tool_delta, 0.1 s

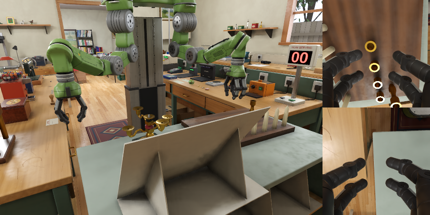R -356 291 722, 0 100 0, 89 0 45, 29, tips 18 -23 147, 18 22 147, -18 22 147, -18 -22 147. L 358 276 950, -1 100 -1, -24 1 97, 44, tips 18 31 146, 18 -28 147, -18 -28 147, -18 28 147. Base. Camera 1321, -1 33 94, 100 2 0

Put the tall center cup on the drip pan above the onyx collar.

R500500500500500500501t500500499i500500500m500500500r500500500 L447519507500499491489t500494499i500510498m500510498r500490498 B500500500
